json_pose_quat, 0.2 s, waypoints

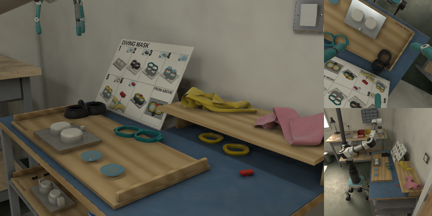R 528 96 318, 0 0 -100, 0 100 0, 153, tips 0 -83 200, 72 41 200, -72 41 200. Base. Camera 89 -921 380, 60 75 -28, 78 -63 1
{"arm": {"position": [0.528, 0.096, 0.318], "rotation": [0.002, 0.000, -1.000, 0.000], "gripper": 0.153, "thumb": [0.000, -0.083, 0.200], "index": [0.072, 0.041, 0.200], "middle": [-0.072, 0.041, 0.200]}, "base": [0.000, 0.000, 0.000]}

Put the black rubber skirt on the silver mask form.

{"arm": {"position": [0.547, 0.115, 0.287], "rotation": [0.002, -0.005, -1.000, -0.001], "gripper": 0.134, "thumb": [0.000, -0.072, 0.200], "index": [0.062, 0.036, 0.200], "middle": [-0.062, 0.036, 0.200]}}
